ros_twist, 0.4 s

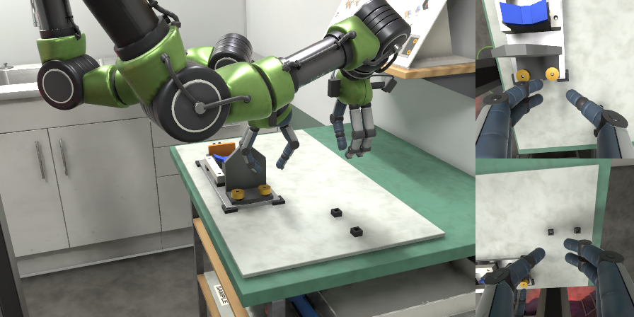R 588 -58 164, 0 0 -100, 2 -100 0, 27, tips 0 -23 145, 12 21 146, -12 22 146. L 464 45 108, 2 11 -99, 99 -17 0, 32, tips 0 25 145, 12 -25 147, -12 -24 146. Base. Camera 149 -814 487, 26 89 -37, 96 -29 -3

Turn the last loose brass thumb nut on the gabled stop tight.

right_twist: {linear: {x: 0.000, y: -0.001, z: 0.000}, angular: {x: 0.00, y: 0.00, z: 0.00}}
right_gripper: {position: 0.027}
right_thumb: {thumb_x: 0.000, thumb_y: 0.000, thumb_z: 0.000}
right_index: {index_x: 0.000, index_y: 0.000, index_z: 0.000}
right_middle: {middle_x: 0.000, middle_y: 0.000, middle_z: 0.000}
left_twist: {linear: {x: 0.003, y: -0.046, z: 0.118}, angular: {x: -0.18, y: 0.04, z: 0.01}}
left_gripper: {position: 0.033}
left_thumb: {thumb_x: 0.000, thumb_y: 0.000, thumb_z: 0.000}
left_index: {index_x: 0.000, index_y: 0.000, index_z: 0.000}
left_middle: {middle_x: 0.000, middle_y: 0.001, middle_z: 0.003}
cmd_vel: {linear: {x: 0.000, y: 0.000}, angular: {z: 0.000}}
